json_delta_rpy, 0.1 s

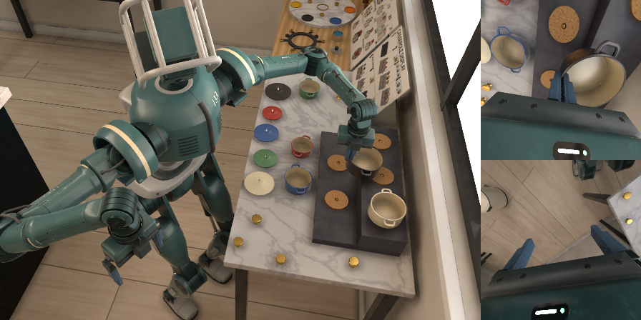R 275 -381 350, 0 0 -100, 0 100 0, 110. L 435 367 167, -1 0 -100, 87 49 -1, 3. Base. Camera 737 -598 1216, -41 52 -75, 78 63 1

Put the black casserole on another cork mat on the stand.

{"left": {"position": {"x": 15.8, "y": 8.3, "z": -1.1}, "grip": 0.00}}
